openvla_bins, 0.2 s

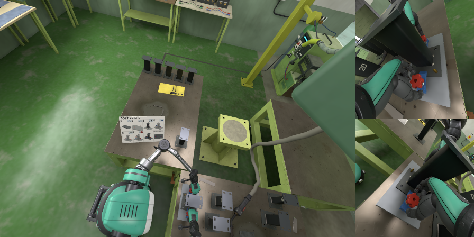R 89 777 1204, -14 53 84, 13 -83 54, 35, tips 15 12 124, 15 81 125, 6 44 74, -10 39 64, -21 38 58. L 122 633 1299, -15 52 84, -34 -83 45, 35, tips 15 -12 124, 16 -80 125, 6 -44 74, -10 -40 64, -21 -39 59. Base. Camera 1475, 14 -52 -84

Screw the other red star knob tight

127 128 128 136 93 73 92 128 128 128 128 128 128 128 128 128 128 129 128 128 129 129 128 128 128 137 94 72 93 128 128 128 128 128 128 128 128 128 128 128 129 128 128 128 128 128 128
